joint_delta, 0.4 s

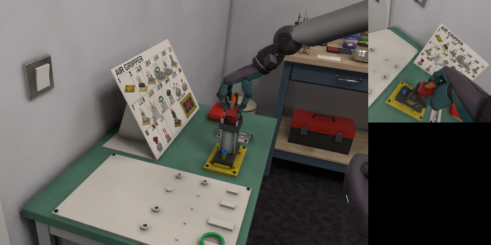R joints 61 3 50 116 15 27 -21, 491 -39 175, 0 5 -100, 100 0 0, 24, tips 16 28 124, 20 67 125, 4 67 125, -12 66 122, -27 64 109. Torso joints 634. Base. Camera 345 881 588, 27 -85 -46, -94 -33 6

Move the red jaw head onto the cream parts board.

R473491492499428496567485t499519494i500489497m500494498r500497499l500501500 B500500500
